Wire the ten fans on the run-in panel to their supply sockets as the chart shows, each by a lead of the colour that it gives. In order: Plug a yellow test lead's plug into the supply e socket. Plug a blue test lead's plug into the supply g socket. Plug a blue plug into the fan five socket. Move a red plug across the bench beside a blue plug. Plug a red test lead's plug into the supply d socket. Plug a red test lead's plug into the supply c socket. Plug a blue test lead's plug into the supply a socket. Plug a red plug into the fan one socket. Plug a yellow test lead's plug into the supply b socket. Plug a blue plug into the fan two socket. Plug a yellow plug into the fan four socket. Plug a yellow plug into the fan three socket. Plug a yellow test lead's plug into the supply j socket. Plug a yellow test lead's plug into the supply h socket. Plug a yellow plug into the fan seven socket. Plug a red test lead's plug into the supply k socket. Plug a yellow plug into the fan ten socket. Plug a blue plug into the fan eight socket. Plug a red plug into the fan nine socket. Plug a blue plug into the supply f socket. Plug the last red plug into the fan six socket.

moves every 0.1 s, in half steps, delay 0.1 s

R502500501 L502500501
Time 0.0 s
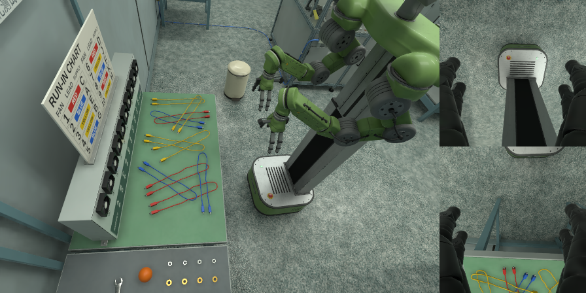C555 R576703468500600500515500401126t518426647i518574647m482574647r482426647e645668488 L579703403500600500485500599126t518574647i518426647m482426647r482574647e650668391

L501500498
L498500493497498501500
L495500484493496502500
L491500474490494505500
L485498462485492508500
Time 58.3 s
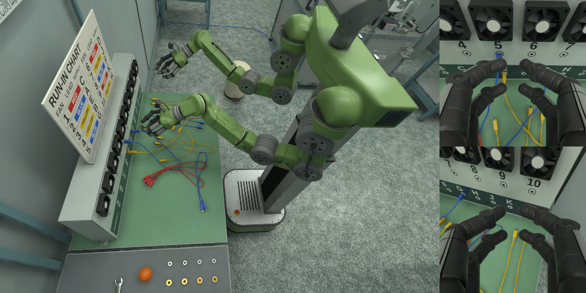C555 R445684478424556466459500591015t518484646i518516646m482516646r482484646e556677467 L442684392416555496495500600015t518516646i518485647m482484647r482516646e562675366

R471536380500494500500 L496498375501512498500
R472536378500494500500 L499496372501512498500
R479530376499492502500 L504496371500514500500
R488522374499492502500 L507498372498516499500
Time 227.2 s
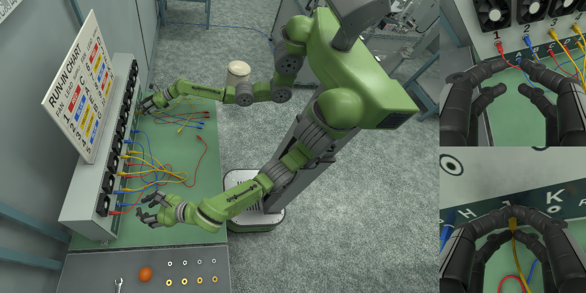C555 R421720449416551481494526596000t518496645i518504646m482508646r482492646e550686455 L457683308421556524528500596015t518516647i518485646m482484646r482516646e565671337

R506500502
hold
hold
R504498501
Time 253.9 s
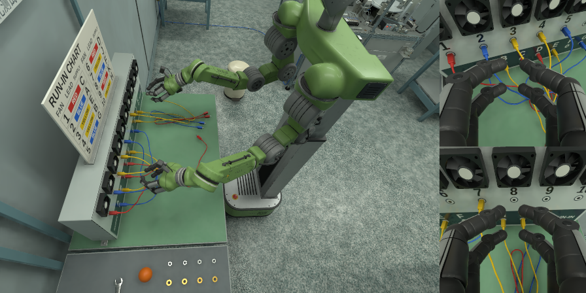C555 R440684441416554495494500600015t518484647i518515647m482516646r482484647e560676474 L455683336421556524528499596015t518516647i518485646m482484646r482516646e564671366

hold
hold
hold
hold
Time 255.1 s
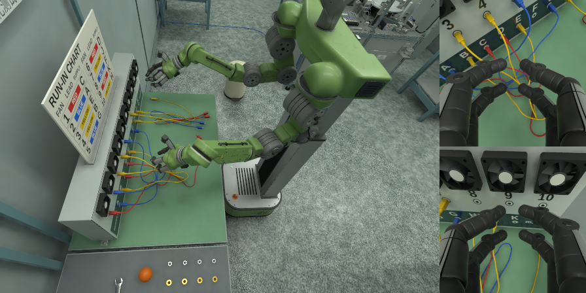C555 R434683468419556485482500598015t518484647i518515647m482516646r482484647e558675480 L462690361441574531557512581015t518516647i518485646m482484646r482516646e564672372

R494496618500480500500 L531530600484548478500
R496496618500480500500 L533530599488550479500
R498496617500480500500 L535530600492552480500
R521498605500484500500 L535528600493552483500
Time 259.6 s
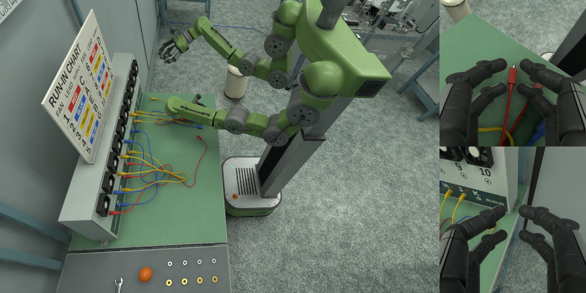C555 R444683511424556467460500592015t518484647i518515647m482516646r482484647e556671496 L502730463558563552567500426015t518516647i518485646m482484646r482514646e537676403

L503504499t500495500i500505500m500504500r500496500
L503504499t500495500m500504500
Lt500495500i500505500m500505500r500495500
Lt500495500i500505500m500505500r500495500
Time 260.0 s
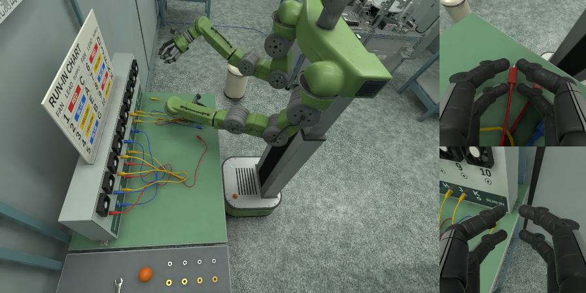C555 R444683510424556467460500592015t518484647i518515647m482516646r482484647e556671496 L502730463558563552567500426005t518510647i518489647m482488646r482513647e536676403

Lt500495500i500505500m500505500r500495500
Lt500496500i500505500m500505500r500494500
Lt500497500m500505500r500493499
Lt500496498i500506497m500506497r500492497
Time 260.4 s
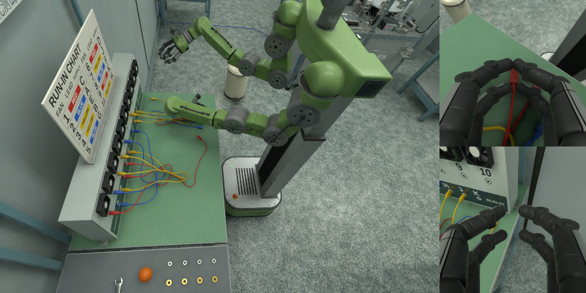C555 R444683510424556467460500592015t518484647i518515647m482516646r482484647e556671496 L502730463558563552567500426000t518506647i518493647m482492647r482512648e536676403

Lt500495498i500507497m500506497r500491497
Lt500483491i500523487m500522487r500475487
Lt500472482i500538473m500537474r500460473
Lt500467475i500545462m500544463r500453462
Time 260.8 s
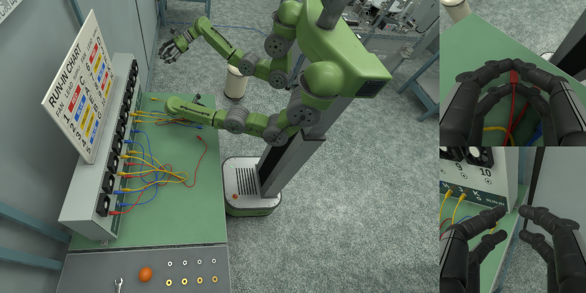C555 R444683511424556467460500592015t518484647i518515647m482516646r482484647e556671496 L502731463558562552567500426000t518504646i518494646m482494646r482510646e536676403

Lt500468476m500544464r500454463
Lr500454464
L503500499t500469477
L498476499500496500500
L492452506499490502500
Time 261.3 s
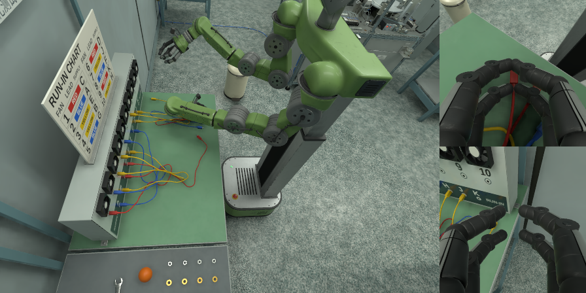C555 R444683511424556467460500592015t518484647i518515647m482516646r482484647e556671496 L502729464558562553568499427000t518503645i518494646m482494646r482510646e537675403

L478446522494474506500
L470458541489458507500
L463468551489448507500
L458476552492442506500
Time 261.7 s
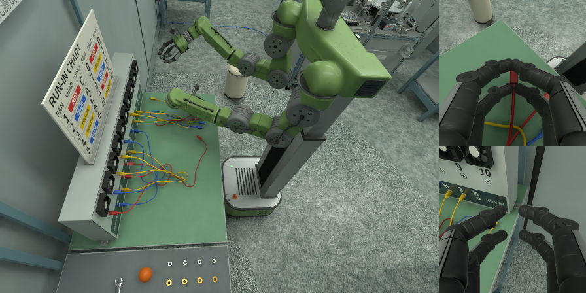C555 R444683511424556467460500592015t518484647i518515647m482516646r482484647e556671496 L495720472539568561585499447000t518503645i518494646m482494646r482510646e542674403

L450482545490440505500
L444486537488438505500
L438488529491438503500
L437492526493436502500
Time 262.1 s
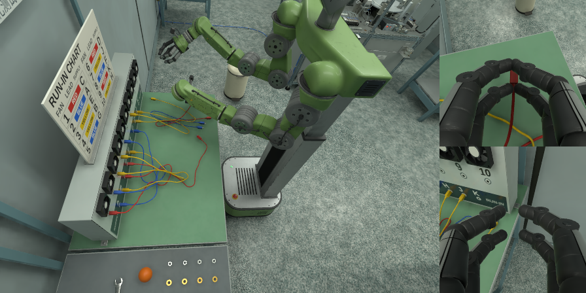C555 R444683511424556467460500592015t518484647i518515647m482516646r482484647e556671496 L482718480510574566599498488000t518503645i518494646m482494646r482510646e546676404

L434492523495436503500
L435492519499436504500
L436494509499434504500
L435496498499434504500
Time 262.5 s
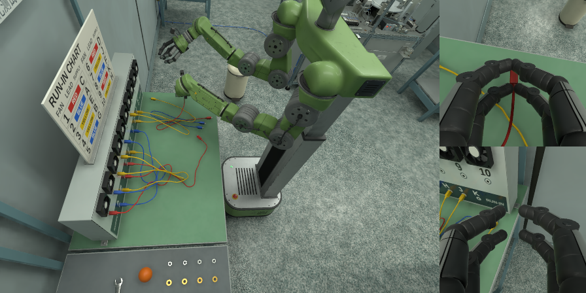C555 R444683511424556467460500592015t518484647i518515647m482516646r482484647e556671496 L467717484479576561594499534000t518503645i518494646m482494646r482510646e547676407

L437496488498434506500
L438500478498434506500
L441500475502434507500
L442500473505436510500
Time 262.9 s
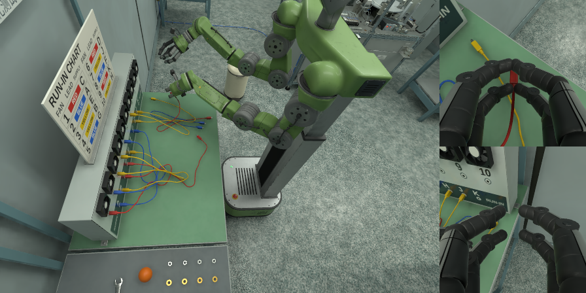C555 R444683511424556467460500592015t518484647i518515647m482516646r482484647e556671496 L455716481455576547573501568000t518503645i518494646m482494646r482510646e548676409

L447504470506440513500
L451504470506442513500
L459504470506450514500
L465504472504456514500
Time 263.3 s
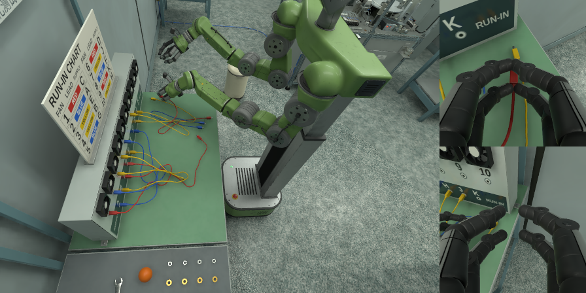C555 R444683511424556467460500592015t518484647i518515647m482516646r482484647e556671496 L443717475434570527538501592000t518503645i518494646m482494646r482509646e547676412

L471508472502462513500
L475508473502466513500
L479510474500468513500
L481508475501470515500
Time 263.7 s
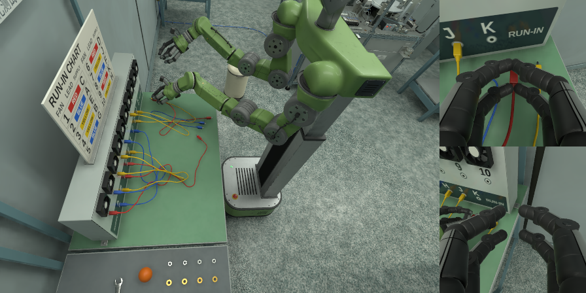C555 R444683511424556467460500592015t518484647i518515647m482516646r482484647e556671496 L435718469422562507510501600000t518503645i518494646m482494646r482509646e545678416

L481506475501474515500
L484506478502476513500
L492502487501486509500
hold
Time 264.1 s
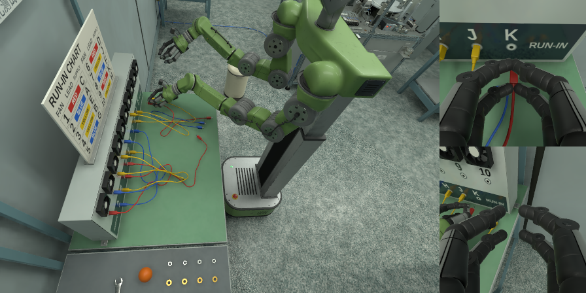C555 R444683511424556467460500592015t518484647i518515647m482516646r482484647e556671496 L431720464417555495494500600000t518503645i518494646m482494646r482509646e544679419

hold
L503498497
L499498497e495486503
L487498496501498498500
L474498496499498496500
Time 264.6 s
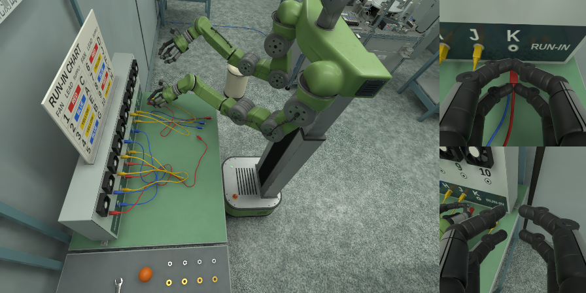C555 R444683511424556467460500592015t518484647i518515647m482516646r482484647e556670496 L431720464416555495494500600000t518503645i518494646m482494646r482509646e544678419

L468504494500500494500
L466498493502500494500
L477498495
L488496498501500498500
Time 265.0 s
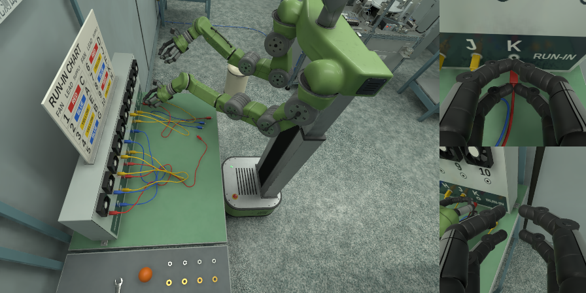C555 R444683511424556467460500592015t518484647i518515647m482516646r482484647e557670496 L424720464419558494493500600000t518503645i518494646m482494646r482509646e536672422

L492498498
L490496497
hold
hold
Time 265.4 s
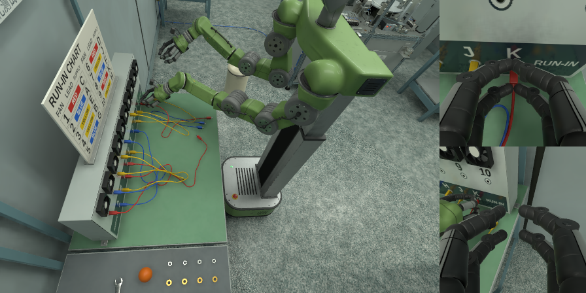C555 R444683511424556467460500592015t518484647i518515647m482516646r482484647e557670496 L422720464419558494493500600000t518503645i518494646m482494646r482509646e534671422

hold
L490498497
L483498494
L478496495
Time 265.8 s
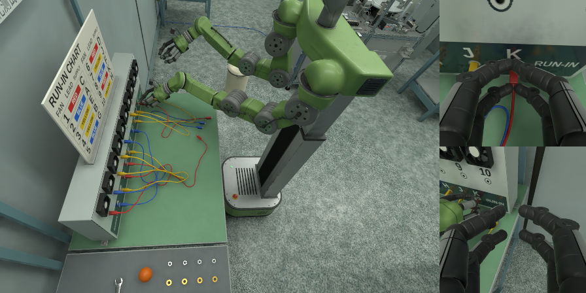C555 R444683511424556467460500592015t518484647i518515647m482516646r482484647e557670496 L421720464419559494493500600000t518503645i518494646m482494646r482509646e534670422

L474494496
L476496496
L482498496
L492498498
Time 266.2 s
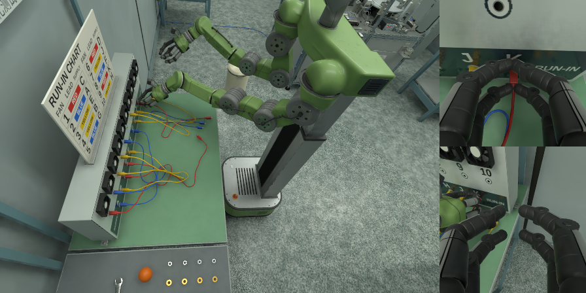C555 R445682511424555467460500592015t518484647i518515647m482516646r482484647e556670496 L420720463420560494493500600000t518503645i518494646m482494646r482509646e531668423

L501498496
L505498497
L507498498
hold
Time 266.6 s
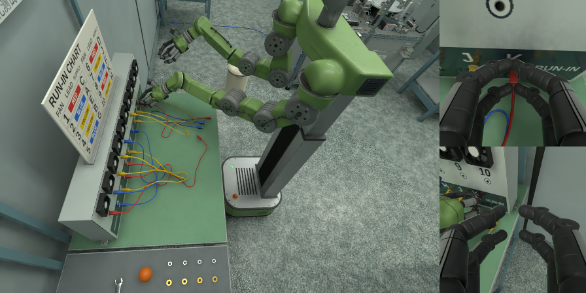C555 R443683511424556467460500592015t518484647i518515647m482516646r482484647e556670496 L420720463419559494493500600000t518503645i518494646m482494646r482509646e533670422

hold
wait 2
Lt500469478i500544464m500543465r500455465
Lt500478485i500534475m500534476r500464476
Lt500497496i500511493m500511493r500486493
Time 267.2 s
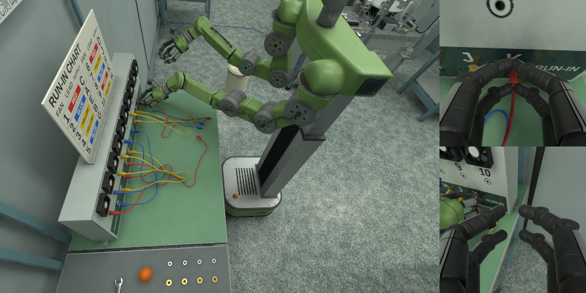C555 R444683511424556467460500592015t518484647i518515647m482516646r482484647e557670496 L420720463419558494493500600000t518503646i518494646m482494646r482509646e533670422

Lt500511501i500493500m500493500r500504500
Lt500511501i500490501m500490501r500507500
Lm500490501
Lm500494501
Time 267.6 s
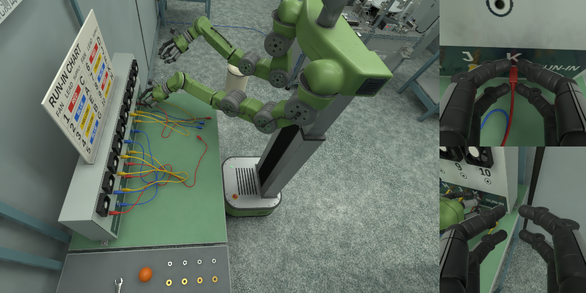C555 R444683511424556467460500592015t518484647i518515647m482516646r482484647e557670496 L420720463419558494493500600011t518514646i518487646m482486646r482515646e533670422

Lm500498500
L505496497m500501500r500500501
L527484496r500499500
L552466494r500499500
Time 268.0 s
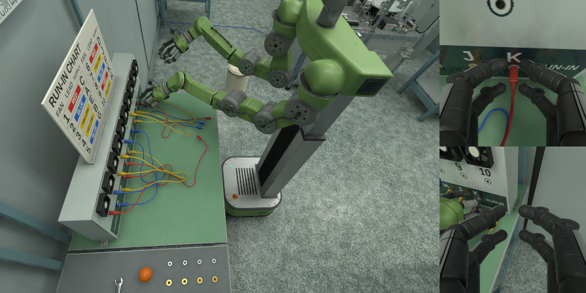C555 R444683511424556467460500592015t518484647i518515647m482516646r482484647e557670496 L421720463419558494493500600014t518515646i518485647m482484647r482516647e534670422

L569438476499500504500
L570418457500500506500
L563420455500500506500
L547438465498498506500
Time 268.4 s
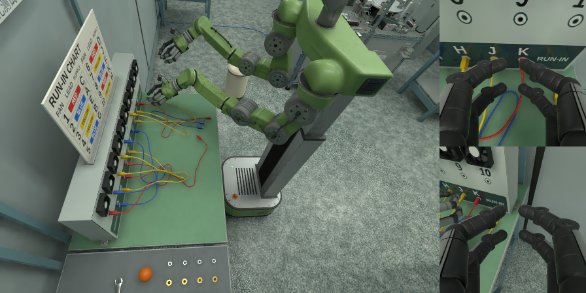C555 R444683511424556467460500592015t518484647i518515647m482516646r482484647e557670496 L436705457417556495494499600015t518515646i518485647m482484647r482516647e549677413

L523466480
L507486492
L501496498500500500500
hold
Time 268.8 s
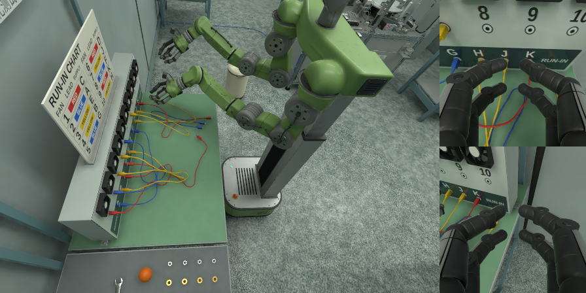C555 R444683511424556467460500592015t518484647i518515647m482516646r482484647e556670496 L439700455416555494493500600015t518515646i518485647m482484647r482516647e552677411

hold
hold
hold
L501498496
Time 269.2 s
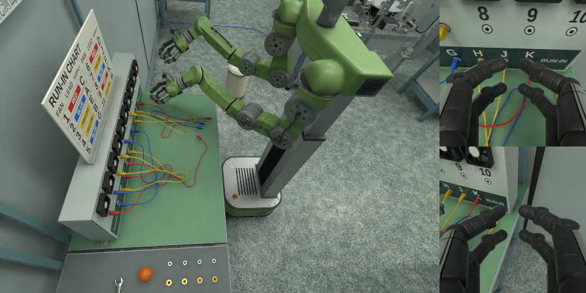C555 R444683511424556467460500592015t518484647i518515647m482516646r482484647e557670496 L439700454416554494493500600015t518515646i518485647m482484647r482516647e552677411

L502498494
hold
hold
hold
L497508528501508498500
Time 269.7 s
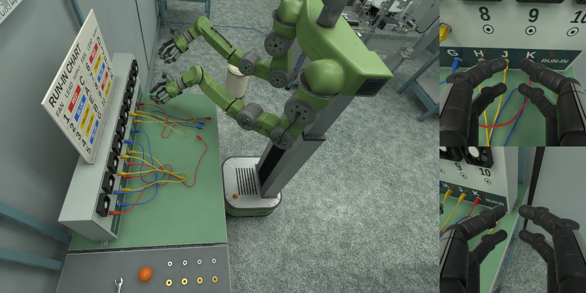C555 R444683511424556467460500592015t518484647i518515647m482516646r482484647e557670496 L439700454416555494493500600015t518515646i518485647m482484647r482516647e552678411

L491518562499518496500
L486524590499528496500
L483532604499534496500
L483558598501532498500
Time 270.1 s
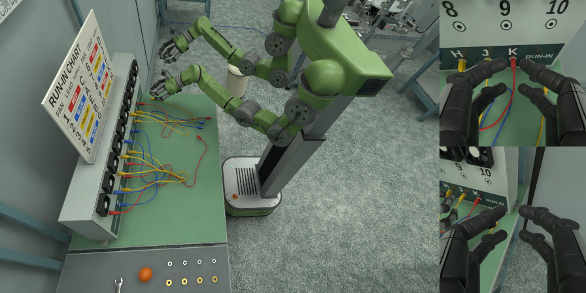C555 R444683511424556467460500592015t518484647i518515647m482516646r482484647e557670496 L436705469418557506508501600015t518515646i518485647m482484647r482516647e546675417

L489580579503526499500
L495586547502516501500
L500570521502508501500
L503544505
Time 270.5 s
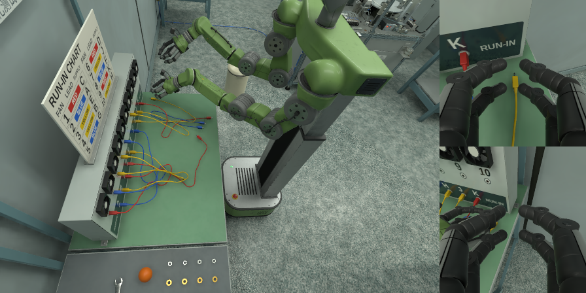C555 R444683511424556467460500592015t518484647i518515647m482516646r482484647e557670496 L434720483420558518522501598015t518515646i518485647m482485647r482516647e542676422

hold
L503500497
hold
L503500499
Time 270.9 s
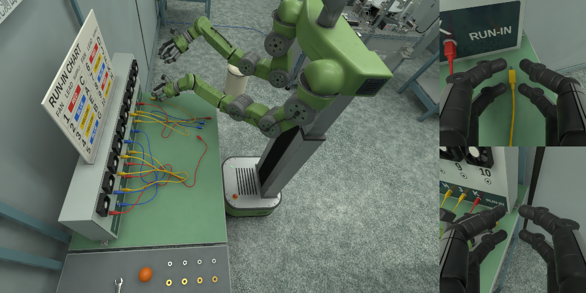C555 R444683511424556467460500592015t518484647i518515647m482516646r482484647e557670496 L434724484421558519523500597015t518515646i518485647m482485647r482516647e542677422

L496512501500498500500
L489524501
L487530502500498500500
L489528501500496500500
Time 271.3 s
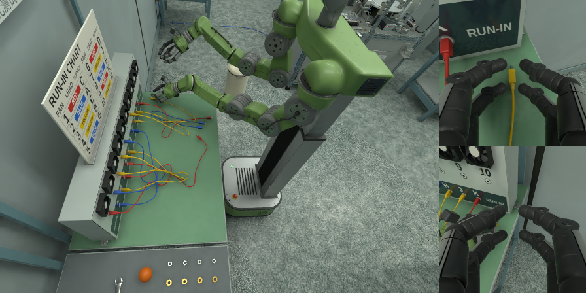C555 R444683511424556467460500592015t518484647i518515647m482516646r482484647e557670496 L432728484420558518522500598015t518515646i518485647m482485647r482516647e539676424

L496516501
hold
hold
Lt500497500i500503500m500503500r500498500
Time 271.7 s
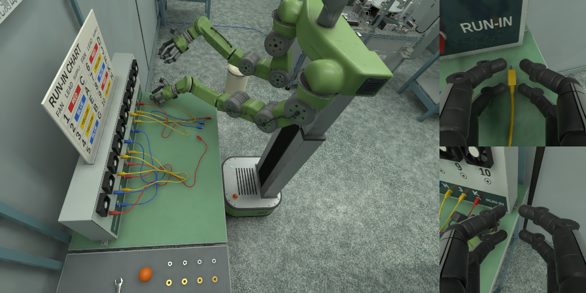C555 R444683511424556467460500592015t518484647i518515647m482516646r482484647e557670496 L431731485420557517521500598015t518515646i518485647m482484647r482515646e538675426

L503504497500500500500t500495500i500505500m500505500r500495500
Li500505500
L503504497t500495500i500505500m500506500r500495500
Lt500495500i500505500m500506500r500495500
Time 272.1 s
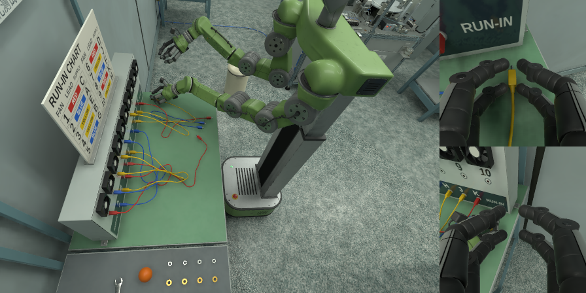C555 R444683511424556467460500592015t518484647i518515647m482516646r482484647e557670496 L430730485420557517521500598006t518511646i518489647m482487647r482511647e538675425

Lt500495500i500506500m500506500r500495500
Lt500496500m500507499r500495500
Lt500497498i500506497m500508496r500494497
Lt500494496i500510494m500512494r500489494
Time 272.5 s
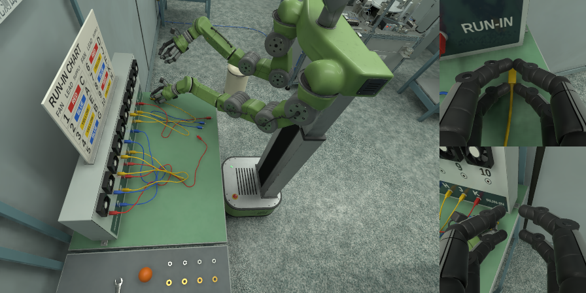C555 R444683511424556467460500592015t518484647i518515647m482516646r482484647e557670496 L431730485420557517521500598000t518506647i518493648m482490648r482508647e538675425

Lt500490496i500514493m500517493r500485493
Lt500478488i500530481m500533481r500469481
Lt500468479i500543466m500546465r500456466
Lt500468477i500544463m500546462r500455463
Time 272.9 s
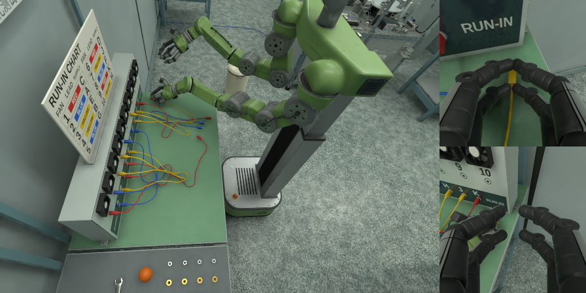C555 R444683511424556467460500592015t518484647i518515647m482516646r482484647e557670496 L430730485420557517521500598000t518504646i518495646m482492647r482507646e538675425

L505500497
L508478496
L508450496500498500500
Re497502501 L504418493501488498500e503468505
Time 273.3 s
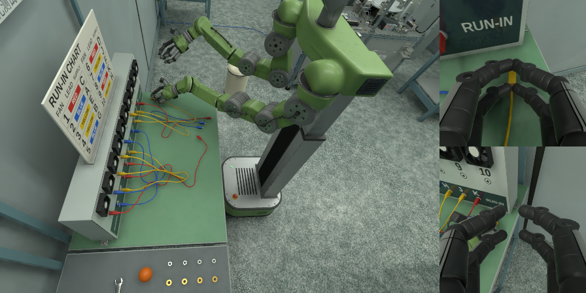C555 R444683511424556467460500592015t518484647i518515647m482516646r482484647e557670496 L431730484420558517521500598000t518504646i518495646m482492647r482507646e539676425

L503402490499478496500
L500390487499472496500
L496392486499470496500
L494408486501474496500
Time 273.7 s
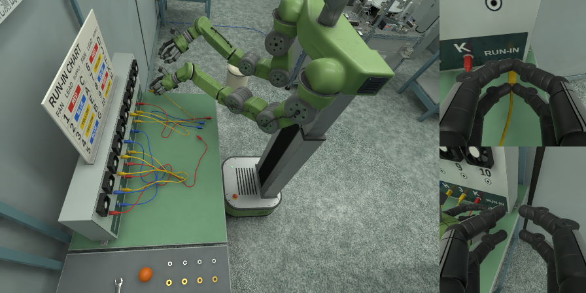C555 R444683511424556467460500592015t518484647i518515647m482516646r482484647e557670496 L431708482420559504505500600000t518504646i518495646m482492647r482507646e538665428

L497428489501480498500
L501460492498488499500
hold
L503496497
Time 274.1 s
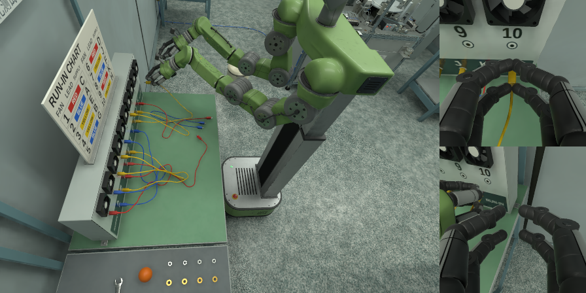C555 R444683511424556467460500592015t518484647i518515647m482516646r482484647e557670496 L430696480421560495493500600000t518504646i518495646m482492647r482507646e537660431

hold
hold
L501498498
L489500496
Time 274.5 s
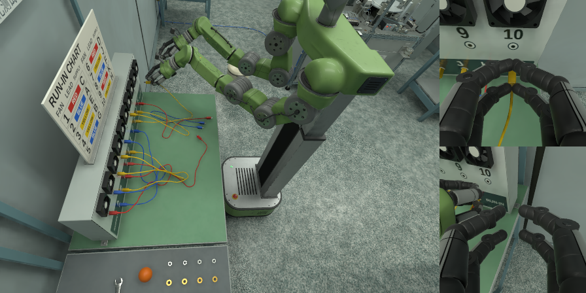C555 R444683511424556467460500592015t518484647i518515647m482516646r482484647e557670496 L430696480421560494493500600000t518504646i518495646m482492647r482507646e536660431

L474500496501500498500
Re497498501 L468498496e470486507
L470498495501502498500
L478500495
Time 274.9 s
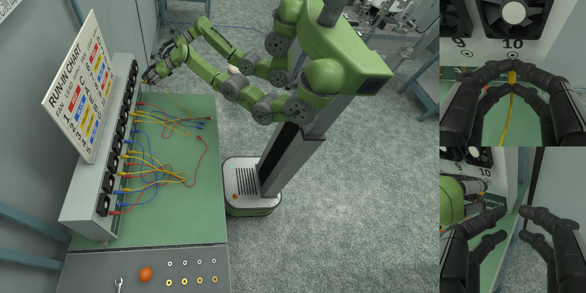C555 R444683511424556467460500592015t518484647i518515647m482516646r482484647e557670496 L424697480421562495493501600000t518504646i518495646m482492647r482507646e531657432

L486494498
L492498498
L493496496
hold
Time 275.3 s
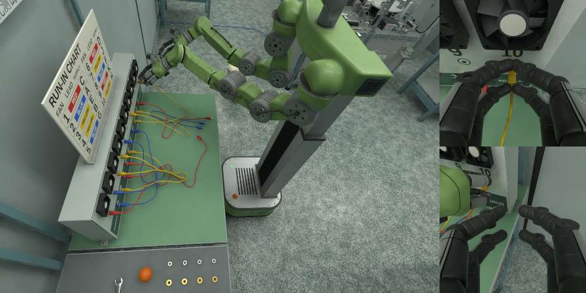C555 R444683511424556467460500592015t518484647i518515647m482516646r482484647e557670496 L421696480422562495494500600000t518504646i518495646m482492647r482507646e529655433

hold
L497500497
hold
hold
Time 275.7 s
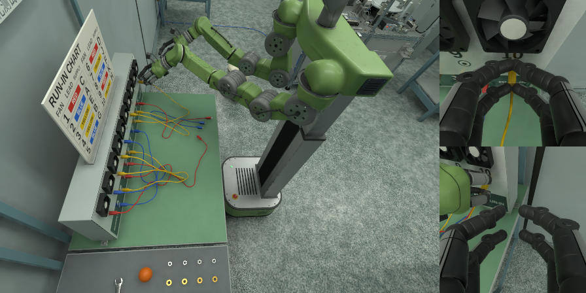C555 R444683511424556467460500592015t518484647i518515647m482516646r482484647e557670496 L421696480422562495494500600000t518504646i518495646m482492647r482507646e529654433

L493498496
L485498495
Re497498501 L477498495e480486504
Re497496501 L472498495m500546463e480486504
L478500495
